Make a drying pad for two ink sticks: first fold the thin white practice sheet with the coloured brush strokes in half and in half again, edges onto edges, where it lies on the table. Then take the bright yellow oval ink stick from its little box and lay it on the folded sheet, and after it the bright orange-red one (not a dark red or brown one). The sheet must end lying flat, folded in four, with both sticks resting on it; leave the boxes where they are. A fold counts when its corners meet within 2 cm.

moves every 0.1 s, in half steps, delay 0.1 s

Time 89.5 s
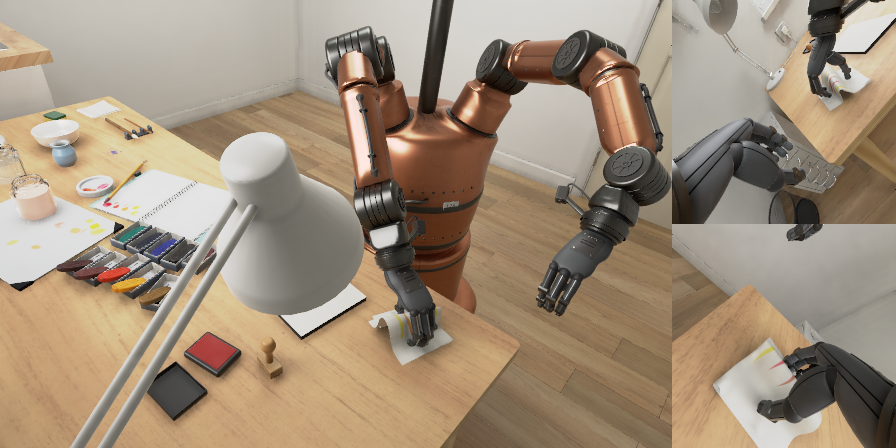C535 R539644381500600499551499414043t513511604i518566605m503568605r490564602e512558465 L589620376491599492573512567026t513480605i517441606m503441605r490441602e622557467

R501512503i500494499m500496500r500496500
Rt500505500m500497500r500495500
Rt500502500m500498500r500495500
Rt500501500i500498500
Rm500499500r500498500
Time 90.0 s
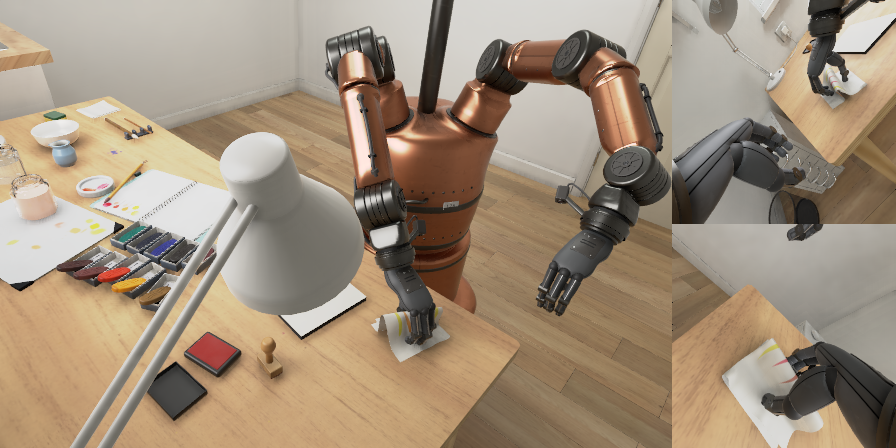C535 R539644381500600499551499414031t512517604i518560605m503562605r490557602e512558465 L589620376491599492573512567026t513480605i517441606m503441605r490441602e621557467

Rt501500500
Rr500499500 Lt500501500i500498500m500501500
Rr500499500 Lt499508501i499490501m500509495r500505498
Lt499519501i497480501m501518481r501517487
Lt500526499i496475498m501519468r502525470
Lt501523497i497480497m501511467r502518462
Lm500503479r501508470
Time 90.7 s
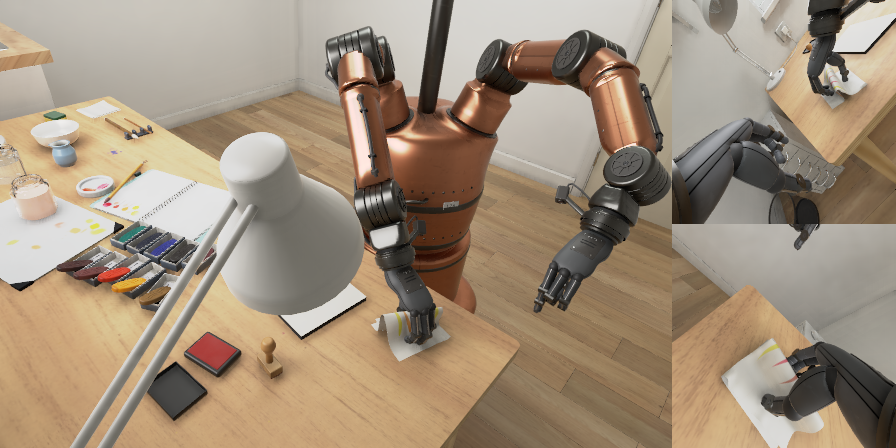C535 R539644381500600499551499414031t512517604i518560605m503562605r490556602e512558465 L589620376491599492573512567049t512501606i515418606m504461579r491463580e622557467

Lm501502492r501502486
Li499499500m500501496r500501494
Lr500499496
R499510504502500501500t501505500i500497500m500499500 Lr500499497
R499510504504500501500t501510499i500494499m500497500
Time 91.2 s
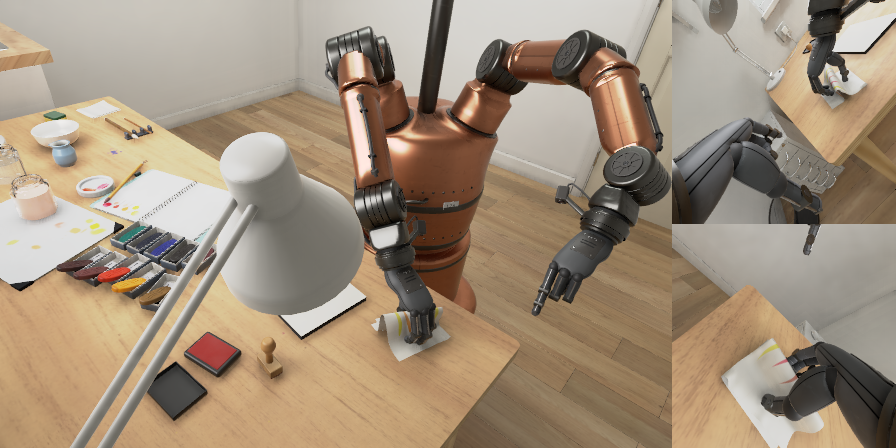C535 R539644381500600499551499414031t512517604i518560605m503562605r490556602e512558465 L589620376491599492573512567061t513511603i513411604m505463564r492467557e622557467

Rr500499500
R501508503t501509499i499494500m500497500r500498500
Ri499494500m500497500r500497500
Rt500505499i500494499m500497500r500497500
Rt500505499i500494499m500497500r500496500
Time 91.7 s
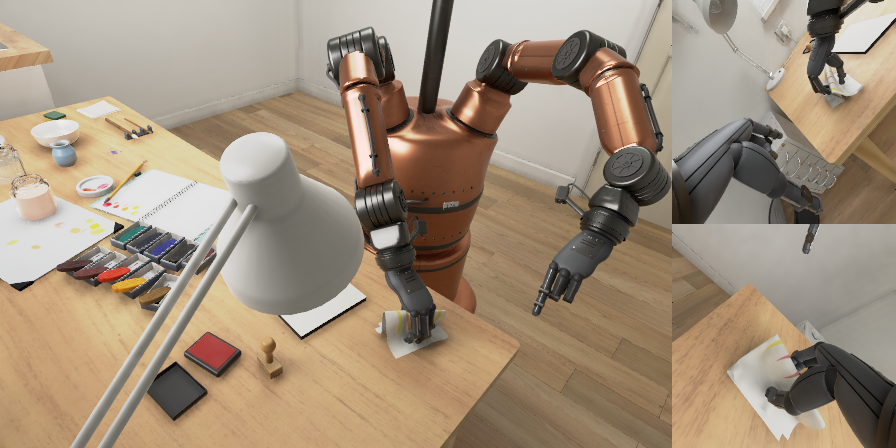C535 R539644381500600500550500414015t513527603i517554605m503557604r490554602e513558465 L589620376491599492573512567060t513511603i513412604m505463563r492466556e621557467

Rt500505499i500495499m500497500
Rr500497500
Rt501504499i500496499m500498500r500498500
R499508504m500498500r500498500
Rt501500500i500498500r500498500
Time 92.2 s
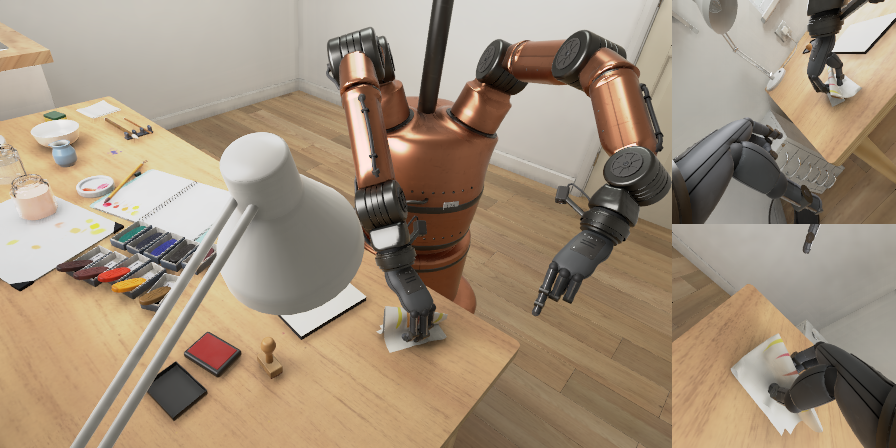C535 R539644381500600500550500414006t513532602i518549604m503551604r490549602e513558465 L589620376491599492573512567060t513511603i513412604m505463563r492466556e621557467

Rt500497501i500499501m500500501
Ri500500501
Rr500499500
Rt500498501r500498500
hold
hold
Rt500498501
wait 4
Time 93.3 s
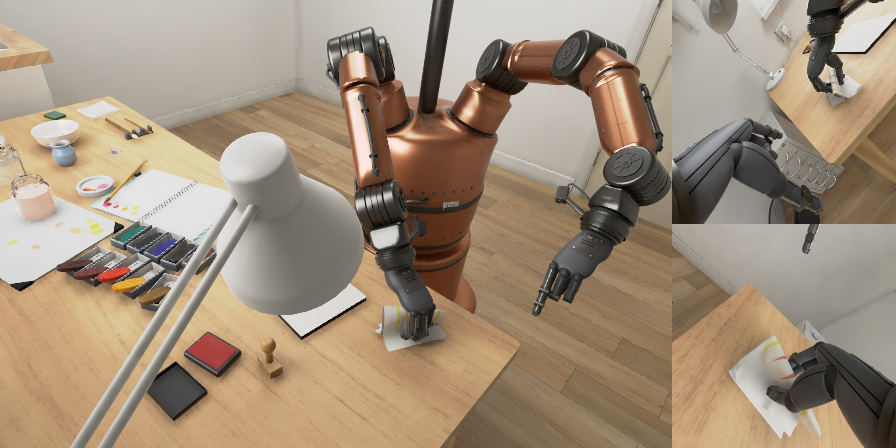C535 R539644381500600500550500414009t513528604i518549605m503551605r490545602e513558465 L589620376491599492573512567060t513511603i513412604m505463563r492466556e621557467

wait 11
Rt500497501
hold
hold
Rr500499500
hold
hold
hold
hold
R501506503t500499500i500499500 Lt500490501i500505501
R501504503t501504499i500497500m500498500 Li500512501
R501502503t501508498i500495499m500497500 Lt500491501
R501500503t501509497i500495498m500497499 Lt500494500i500501499
R501498503t501507498i500495498m500497499r500499500 Li500501499
R501496503 Lt500494500i500503500m500500499
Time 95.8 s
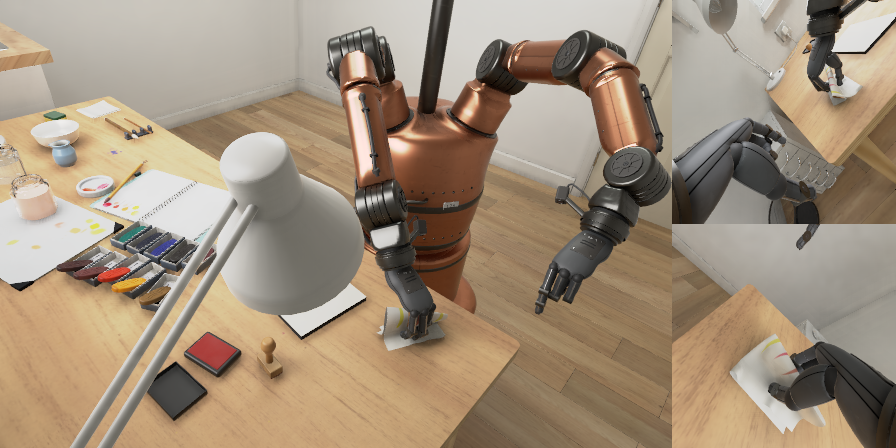C535 R539644381500600501550501414002t513533603i518546604m503549604r490545602e513558465 L589620376491599492573512567044t513500604i513423605m505463563r492466556e621557467

R500494500 Lt500498500i500501500
R500492500t501505498 Li500501500
R500492500i499495499 Lt500501500
R500490500
R501488503498498499500r500498500
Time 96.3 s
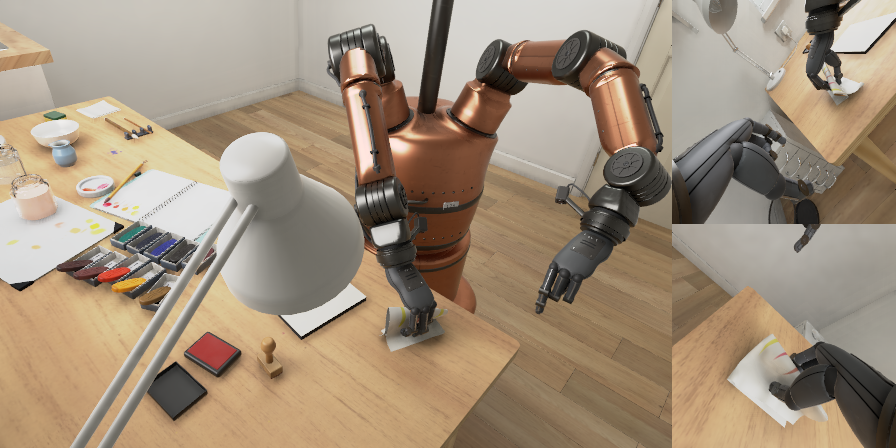C535 R539642381500600501551501414000t513534602i518546604m504547604r490545602e513557465 L589620376491599492573512567040t513496604i513425605m505463562r492466556e621557467

R503486503495494496500m500499500 Li500499500
R503482503492490493500t501506498
R504478506490486492500
R505480508485484488500
R505484508481484482500 L497498501
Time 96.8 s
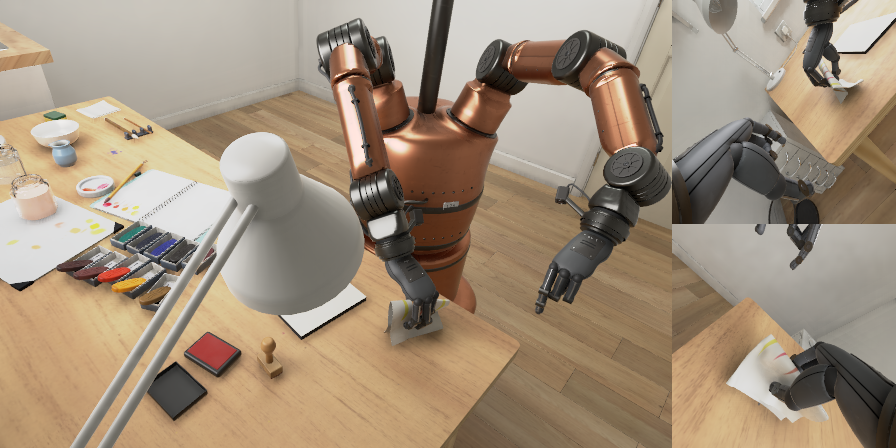C535 R540637382505600494558492419000t513534602i517545605m503546604r490544603e504556468 L589620376491599492573512567040t513497604i513424605m505463562r492466556e622557467

R503492508478488479500i500495498 L481500499501498498500
R502498507475490476500 L464500499503496497500
R502500507475488476500 L448500497503492497500
R502498505475488476500 L435500497503490497500
R504498506475488476500 L427500496504490495500
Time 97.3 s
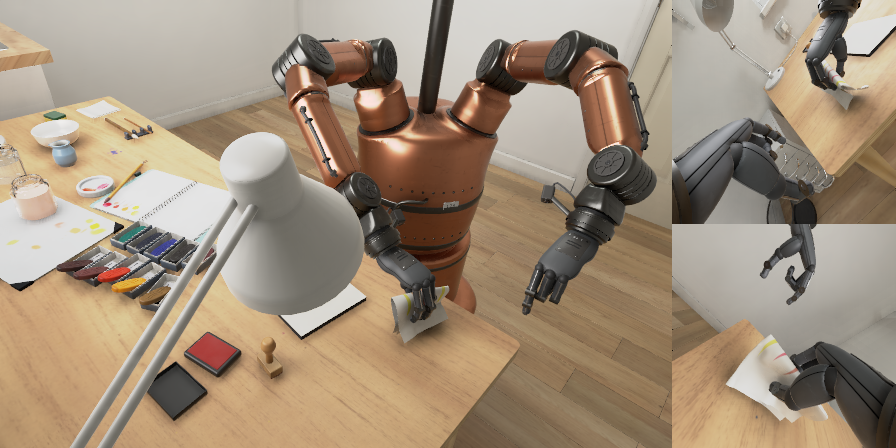C535 R542636383526593475562464431000t513534602i517545605m503546604r490544603e482572474 L580621375493600494570509571040t513497604i513424605m505463562r492466556e613557466

R502500505476490474500 L422502496504490495500
R502500505476490474500 L420504497504490495500
R502500505477490476500 L423506499505490498500
R502500505478490479500 L437516504507494503500
R502502505481492482500 L449526511509496505500
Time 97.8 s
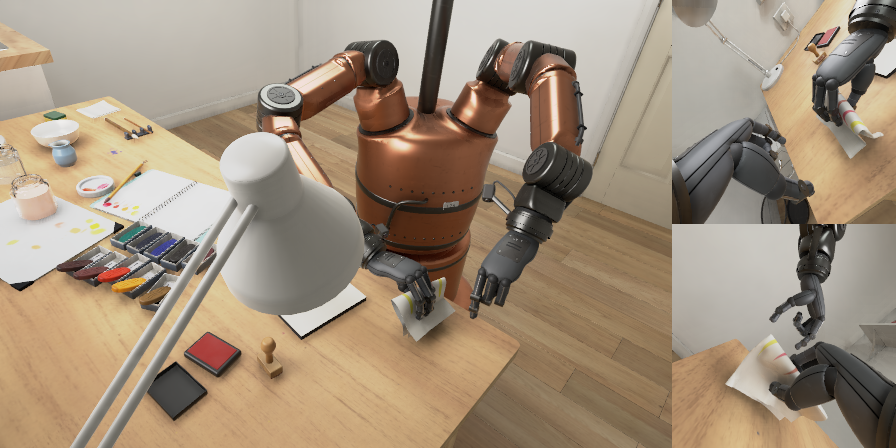C535 R543636384547579460558438446000t513534602i518545605m503546604r490544603e474594480 L561622375497600498564504577040t513497604i513424605m505463562r492466556e599562466

R501502503486494486500 L463526512506498507500
R501500503491496490500 L476520512504500506500
R501500503496498494500 L489512507502500505500
L497504501501500503500
hold
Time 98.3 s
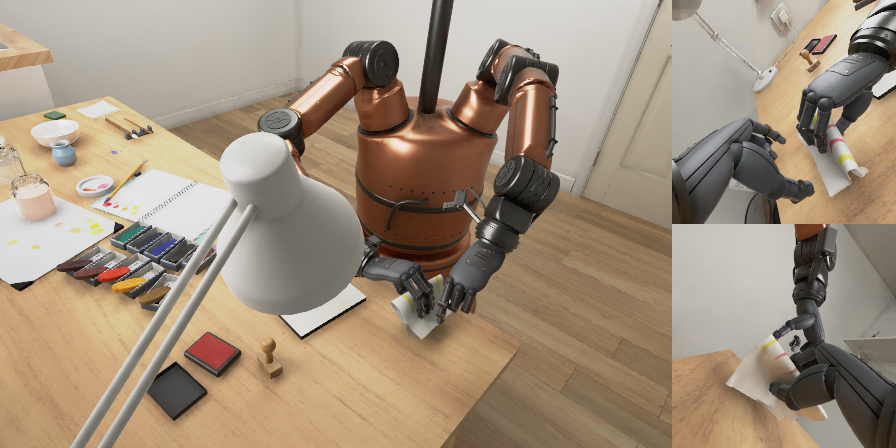C535 R543636384558568454552426457000t513534602i518545605m503546604r490544603e475606483 L552627378492600503563503578040t513497604i513424605m505463562r492466556e595568466

hold
hold
hold
L511500515495500502500
L522502532489500502500
L532502546483500504500
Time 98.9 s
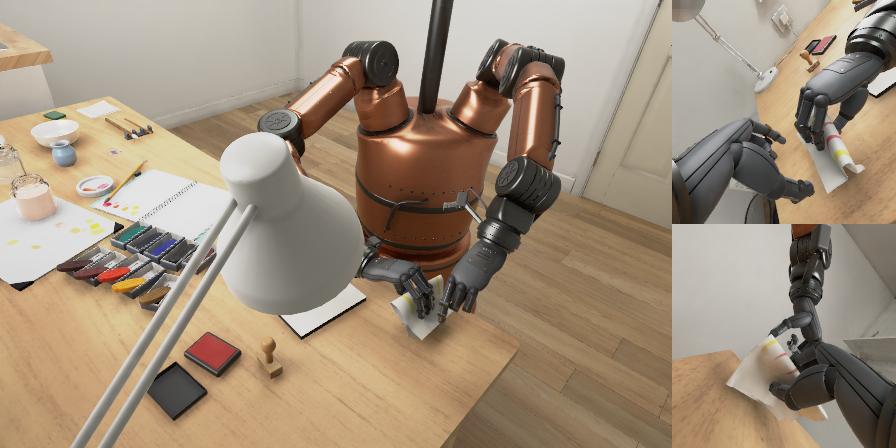C535 R544636384558568454552426457000t513534602i518545605m503546604r490544603e475606483 L554628380491600499562507578040t513497604i513424605m505463562r492466556e599558467

L536504557481500506500
L532506563483498504500
L518508565486500503500
L499510553490500503500
L484508537496500500500
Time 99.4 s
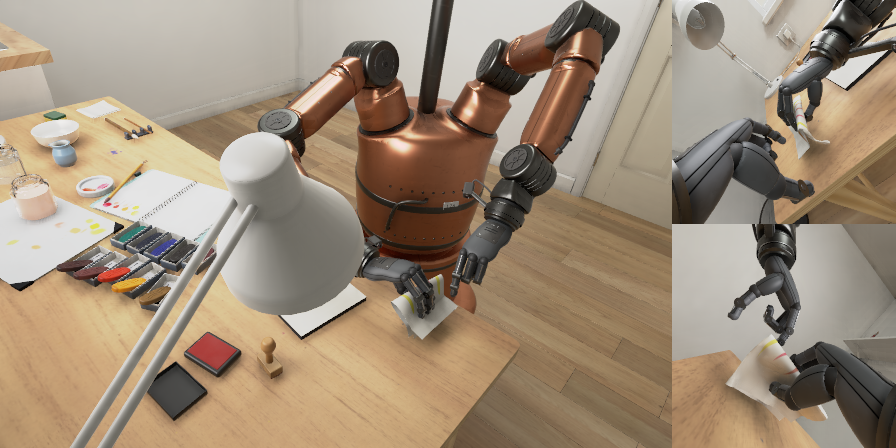C535 R544636384558568454552426457000t513534602i518545605m503546604r490544603e475607483 L560629395487598484561521576040t513497604i513424605m505463562r492466556e618545471

L477506526
L480506518
L484506513
L484508513
L483508511
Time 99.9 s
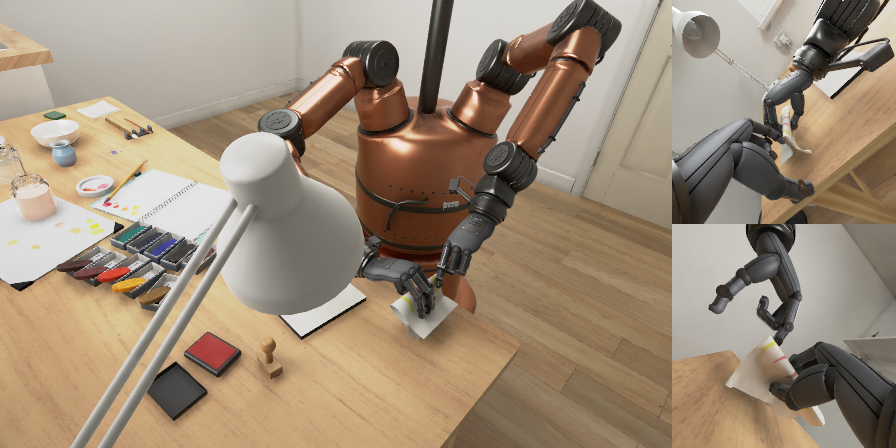C535 R544636384558568454552426457000t513534602i517545605m503546604r489544603e475606483 L555631400487598484561521576040t513497604i513424605m505463562r492466556e617544472

L486508510
L491504507
L496500505
hold
Li500501500
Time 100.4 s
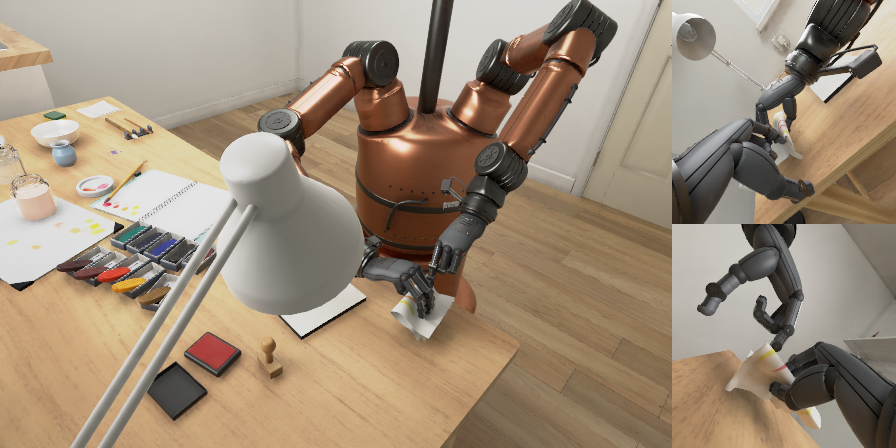C535 R544636384558568454552426457000t513533602i518545604m503547604r489545603e475606483 L553632402487598484561521576040t513497604i512424605m505463562r492466556e615545471

hold
R500498500498500499500 L499502502
R501496498496500499500 L497504503
R501496498 L494506504
R500496500 L492506505
R497498503 L490508509
R491500507 L487506512
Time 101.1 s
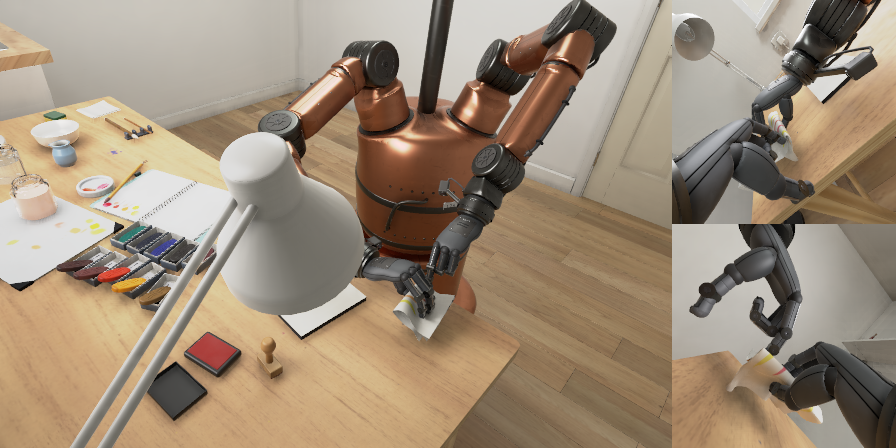C535 R544635384558567453552425458000t513533602i517544604m503547604r489545603e475607483 L552634402487598484561521576041t513497604i512424605m505463562r492466556e614545471

R488504508 L485506511i501501501
R488506510 L488508510
R490510509501500503500 L489510511
R491512507 L490510509i501502500
R493512506503500503500 L491512507
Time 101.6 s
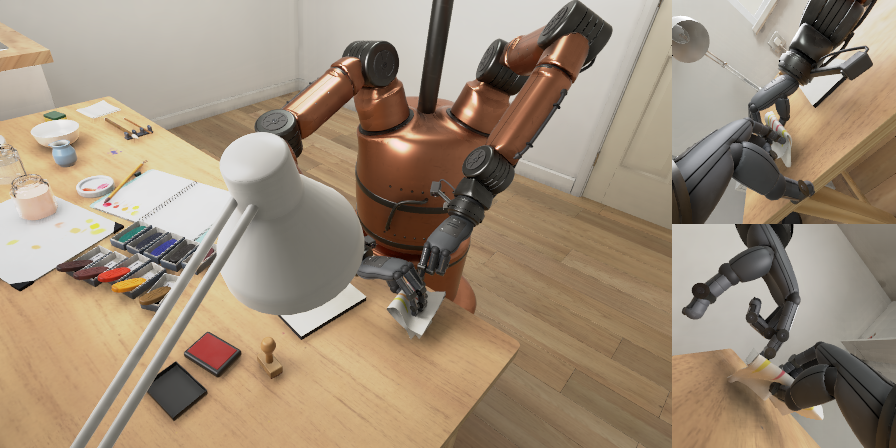C535 R541637386557567454553426458000t512533602i517544604m503547604r489544603e473608486 L548636405487598484561521576041t513497604i512424606m505463562r492466556e612546471

R493512506503500503500 L492514505
R496510505503500503500 L496512505i501501500
R497510503503500503500 L497510501
R499508502503500503500 L500506500
L500504500i501500500
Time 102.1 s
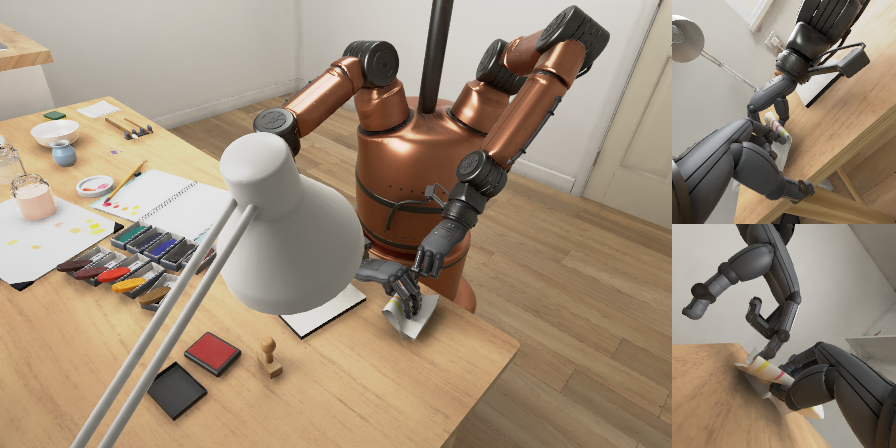C535 R539640388556570455555429456000t512533602i517545604m503547604r489544603e472607486 L546639406487598484561521576040t513497604i513425606m505463562r492466556e612549469

R500502500501500503500
hold
hold
L505488498i499500500
L513474494
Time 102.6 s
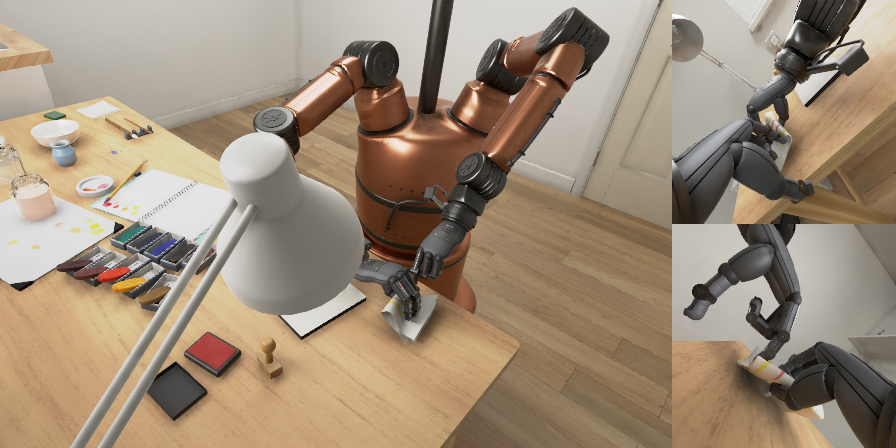C535 R539641388555571456556430456000t512533602i518545604m503547604r489544603e472606486 L547640406487598484561521576040t513497604i514425605m505463562r492466556e612548470

L520462486
L529456479501500503500
L539460464507500503500
L544470451516502504500
L519486439522502504500
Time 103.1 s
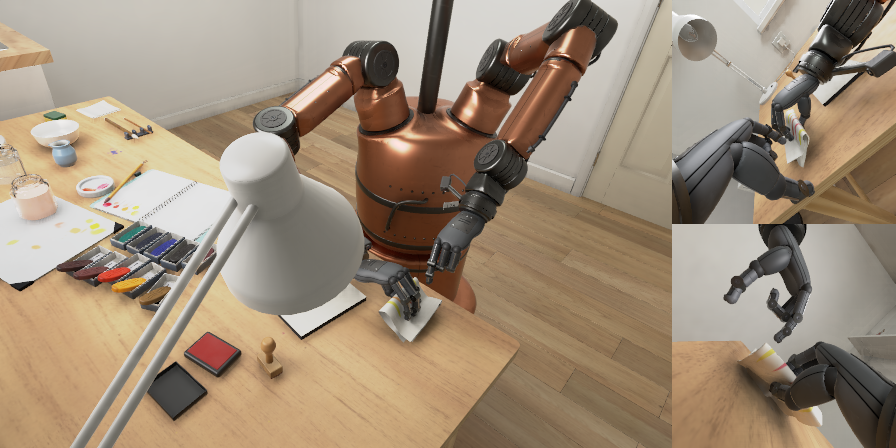C535 R539641388555571456556430456000t513533602i518545604m503547604r490544603e472606486 L554630400486598488561519577040t513497604i513425605m505463562r492466556e615544472

L489500434526502504500
L465506440523502500500e415568476
L460506447519500501500e420586478
L464504459515500501500
L475504469511500500500
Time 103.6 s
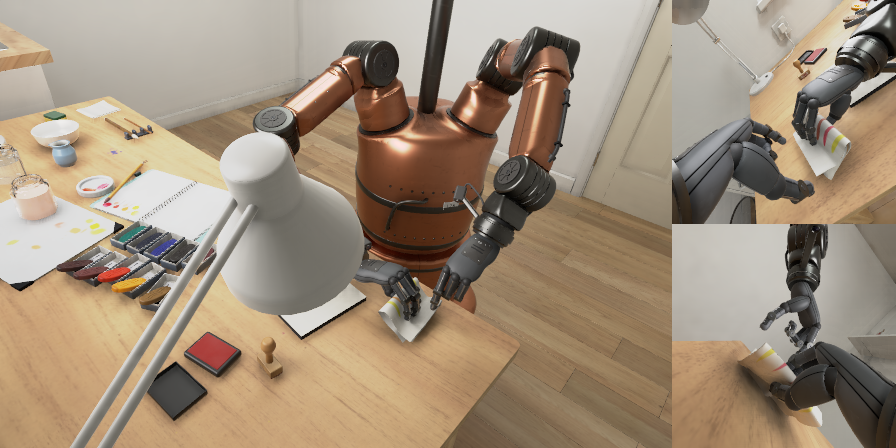C535 R539641388555571456556430456000t513533602i518545604m503547604r490544603e472606486 L550630385484598508562504578040t513497604i513425605m505463562r492466556e599559467

L487500482504500500500
L496498494
hold
R502500501
L498500499
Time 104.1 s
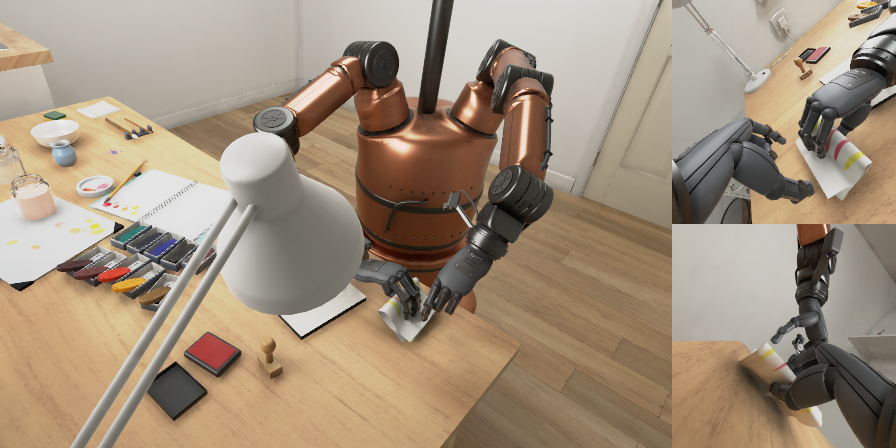C535 R539641388555571456556430456000t513533602i518545604m503547604r490544603e472606486 L547631382484598513562500578040t513497604i513425605m505463562r492466556e593572465

R499500502502498501500 L495510502499504502500
R499502502505498504500 L489522507497508503500
R499504502504500506500 L483532511497508503500
R499504502504500506500 L480536514497506503500
R499504502504500506500 L485536511
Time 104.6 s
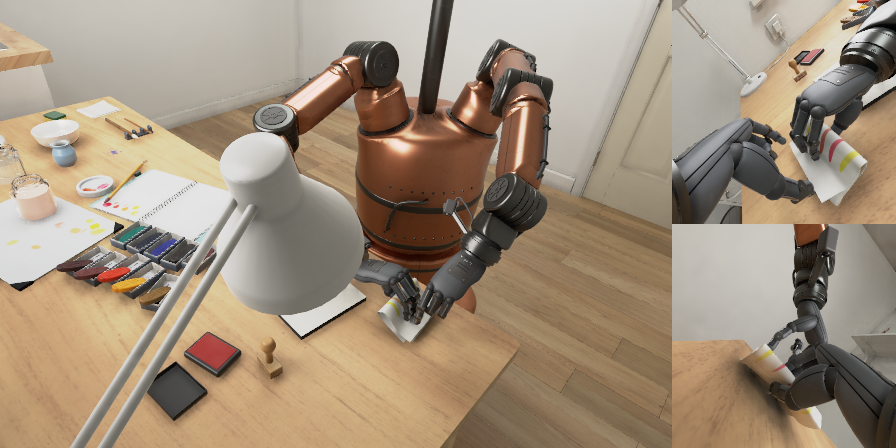C535 R539641388553573458558432454000t513533602i518545604m503547604r490544603e471604485 L544635383483598512566502575040t513497604i513425605m505463562r492466556e593574465

R499500502 L493530506
R499500502501500503500 L497524503
L499516502
L500510500
L500510500t499500500
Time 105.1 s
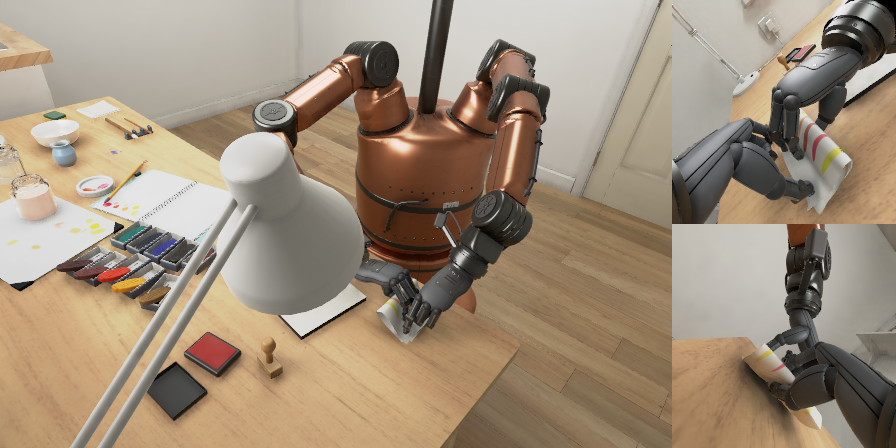C535 R538642388551576459560435453000t513533602i518545604m503546604r490544603e471602485 L542642384482598511567504574040t513497604i513425605m505463562r492466556e593577465

L500510500i500499500
hold
L502506501
hold
Lt498500501
Lt497500501
hold
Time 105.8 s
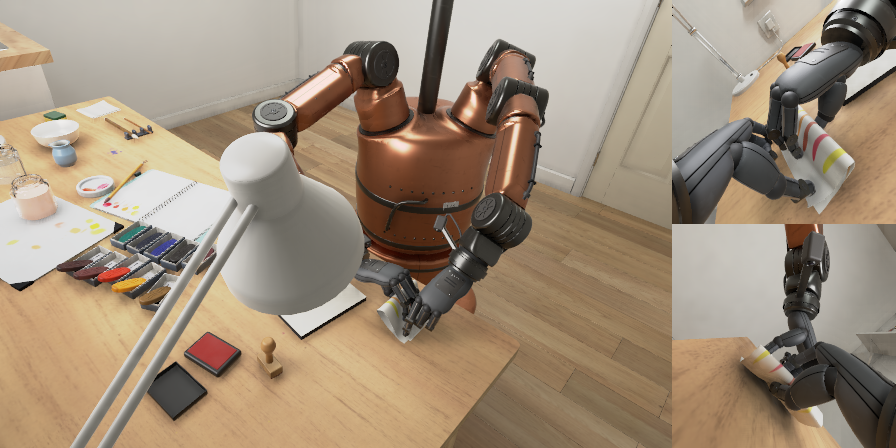C535 R538642388551576459560435453000t513534602i518545604m503547604r490543603e471602485 L542643384482598511566504575040t514497605i513424605m505463562r492466556e593578465

Lt497502500
Lt498496500i500506500r500500499
R494492504t501502499i500499499m500502500r500503500 L501508503501500498500t499486499i501515499m500500498r500500498
R486486510502502501500t500494501i500507500m500507501r500510500 L499508502503502499500t500474497i502526497m500500497r500500497
R471488519506502502500t500487502i500512501m500511501r500513500 Lt500474496i502523496
R463494529509500505500t499486502i500512501m500510501r500509499 L500506500500500500500t500483496i501513497m501500497r500500498
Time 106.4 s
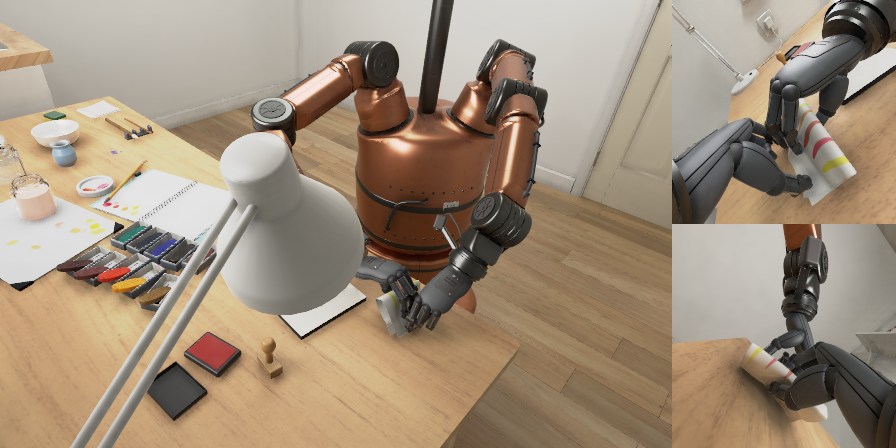C535 R536640390550577460559436452006t513531603i518548604m503551604r490549602e468599487 L542644384483598513567502574015t514482604i514444604m505463560r492466553e592580465

R471496525516496515500t500491501r500508500 L500504500t499493498i500504499r500500498
R485496516524494522500 Lt499501501i499499502m500500497r500500498
R496496505527496525500t500499500r500503500 Lt499504502i499497502r500500498
R500496500528498528500 Lm500500497r500500498
R501496498528498528500 Lt498503502i499498501m500500499r500499499
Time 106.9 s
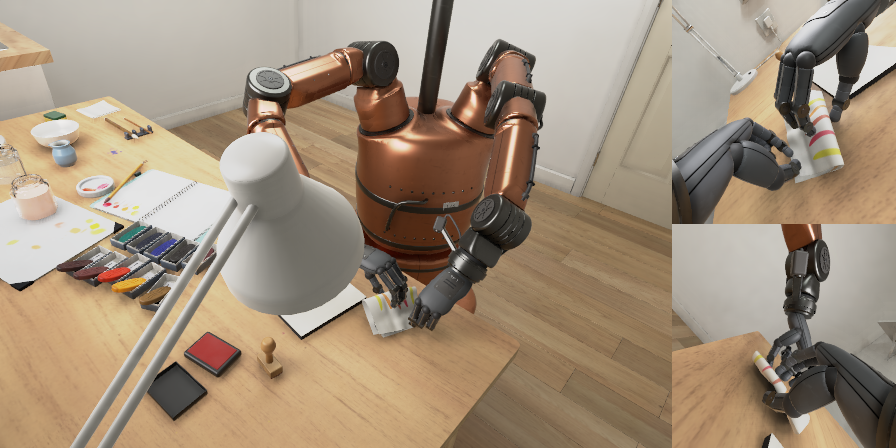C535 R531640395537590477570457443026t513520604i518558605m503559605r490559602e471577482 L542644384483598513567502574001t514471602i514451603m505463556r492466550e592580465

R503496499528498528500 Lt498503501i499497501m500500501r500499500
R503496499528498528500 Lt498504501m500500503r500499502
R503496499526498527500 Lm500500503r500500502
R503498497526500527500 Lm500500503r500501502
R505500498525500524500 Lt499504501r500501502
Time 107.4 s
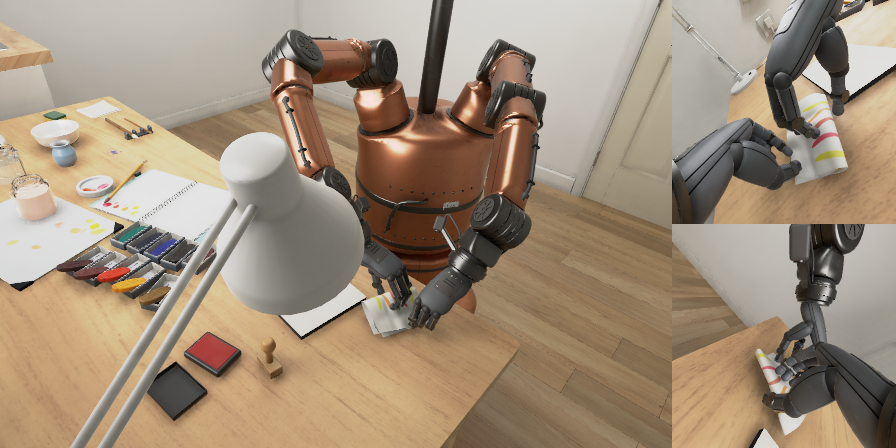C535 R530639395513599502578491438026t513520604i518558605m503559605r490559602e488561473 L542644384483598513567502574003t514471603i513449604m505463558r492465551e592580465

R505502498520500520500 Lm500500502
R503502499514500514500 Li500498501r500500502
R502500501508500507500
Lm500500501
hold
